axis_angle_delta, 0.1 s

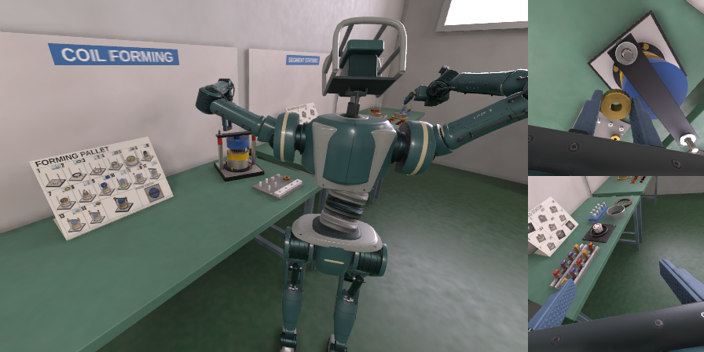R 403 -320 445, 89 0 -46, 1 -100 0, 110. L 354 564 274, 1 -2 -100, 98 -22 1, 36. Base. Camera -817 103 599, 88 20 -43, 23 -97 2

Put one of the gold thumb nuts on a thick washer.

right position: 0.0 0.0 0.0
left position: 0.3 1.7 0.8; rotation: 0.22 0.08 0.97 2.9; gripper: 0.0
base: 0.0 0.0 0.0
